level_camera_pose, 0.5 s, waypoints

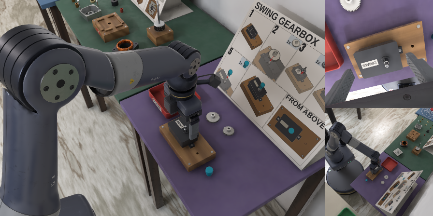R 13 658 527, 0 100 1, 49 1 -87, 94. Camera 1564, -5 75 66, 100 7 0
R503665382500600501549501413094

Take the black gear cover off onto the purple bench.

R503671381500600501549501413094
